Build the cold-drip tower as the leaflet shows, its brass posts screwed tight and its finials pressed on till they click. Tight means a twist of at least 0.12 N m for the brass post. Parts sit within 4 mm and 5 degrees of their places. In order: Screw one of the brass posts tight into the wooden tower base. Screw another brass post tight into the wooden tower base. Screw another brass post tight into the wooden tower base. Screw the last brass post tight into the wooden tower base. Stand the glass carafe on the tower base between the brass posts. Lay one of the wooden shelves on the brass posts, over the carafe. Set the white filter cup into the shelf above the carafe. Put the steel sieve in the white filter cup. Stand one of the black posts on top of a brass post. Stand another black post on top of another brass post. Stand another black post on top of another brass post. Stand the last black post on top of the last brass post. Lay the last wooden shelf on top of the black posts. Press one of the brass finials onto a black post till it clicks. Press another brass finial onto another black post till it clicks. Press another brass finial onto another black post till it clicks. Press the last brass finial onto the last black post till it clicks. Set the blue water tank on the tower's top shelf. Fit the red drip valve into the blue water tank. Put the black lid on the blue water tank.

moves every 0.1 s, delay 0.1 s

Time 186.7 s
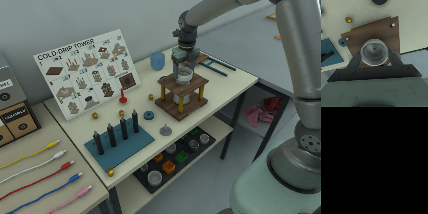C541 R529633451500600501585499552076e574528387

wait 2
R500499500
hold
R500500499
R500501499
R500501499
R501502499
R500502499
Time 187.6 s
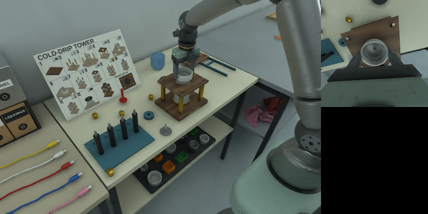C541 R529633451500600502585499552076e574528386

hold
R499503500
R500504500
R500505500
R500507501
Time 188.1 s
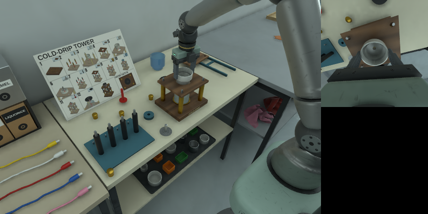C541 R529633451500600502586499552076e574528386

R499500501
hold
hold
hold
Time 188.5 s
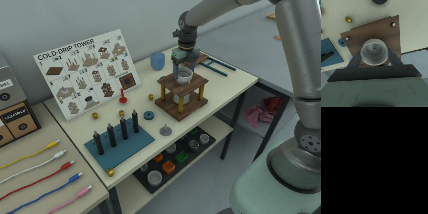C541 R529633451500600501585499552076e574528387

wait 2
R501499499
R502498499
R502499498
hold
